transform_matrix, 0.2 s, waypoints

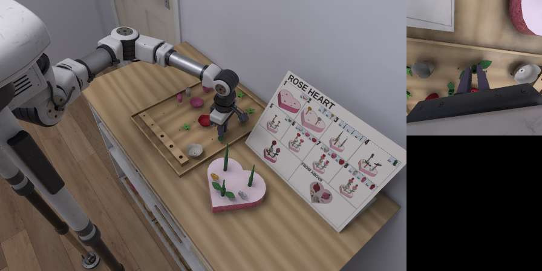R 643 -310 45, 0 1 -100, -100 0 0, 14. Base. Camera 3 -637 858, 55 35 -76, 54 -84 0
matrix: 0.002 -1.000 0.004 0.643 -1.000 -0.002 0.005 -0.310 -0.005 -0.004 -1.000 0.045; gripper: 0.014
base: 0.000 0.000 0.000

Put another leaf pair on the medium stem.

matrix: -0.076 -0.997 0.005 0.634 -0.997 0.076 0.005 -0.329 -0.005 -0.004 -1.000 0.076; gripper: 0.000
